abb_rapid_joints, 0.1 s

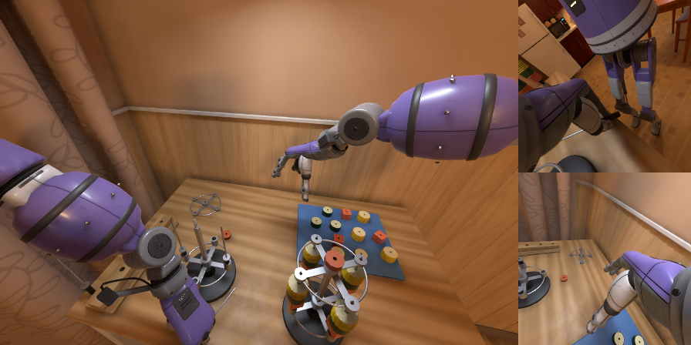R joints 126 43 -121 99 -73 35 -158, 510 -81 223, -14 22 -97, 85 53 0, 96, tips 15 -12 123, 24 104 125, 6 106 125, -10 40 66. L joints -57 146 24 122 -33 27 75, 236 133 29, -5 4 -100, 61 79 1, 1, tips 16 -35 124, 16 -56 125, 6 -45 63, -10 -43 56. Torso joints 519. Base. Camera 116 0 533, 82 0 -57, 0 -100 0
T_ROB_R: MoveAbsJ [126.2,42.7,-120.7,99.3,-73.2,34.7,-157.7], vmax, fine, tool0;
T_ROB_R: g_MoveTo 96.0;
T_ROB_R: Set_thumb [14.6,-12.4,122.9];
T_ROB_R: Set_index [23.6,104.2,124.8];
T_ROB_R: Set_middle [6.3,106.5,125.3];
T_ROB_R: Set_ring [-9.9,40.4,65.9];
T_ROB_L: MoveAbsJ [-57.1,145.9,24.1,121.9,-33.1,27.2,74.8], vmax, fine, tool0;
T_ROB_L: g_MoveTo 0.6;
T_ROB_L: Set_thumb [15.6,-35.1,124.1];
T_ROB_L: Set_index [16.1,-56.2,125.2];
T_ROB_L: Set_middle [6.4,-45.2,62.5];
T_ROB_L: Set_ring [-9.8,-42.6,55.7];
Set_torso [519.2];
Set_base [0.0,0.0,0.0];

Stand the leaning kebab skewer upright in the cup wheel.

T_ROB_R: MoveAbsJ [126.4,42.7,-120.7,99.4,-73.2,34.7,-157.6], vmax, fine, tool0;
T_ROB_R: Set_thumb [14.7,-12.5,123.1];
T_ROB_R: Set_index [22.9,106.0,124.3];
T_ROB_R: Set_middle [6.3,106.6,125.3];
T_ROB_R: Set_ring [-9.9,40.4,65.7];
T_ROB_L: MoveAbsJ [-56.9,144.7,24.7,122.6,-35.6,27.2,76.7], vmax, fine, tool0;
T_ROB_L: g_MoveTo 0.0;
T_ROB_L: Set_thumb [17.8,-50.1,119.0];
T_ROB_L: Set_index [18.3,-43.0,120.2];
T_ROB_L: Set_middle [6.3,-45.2,62.3];
T_ROB_L: Set_ring [-9.8,-42.6,55.6];
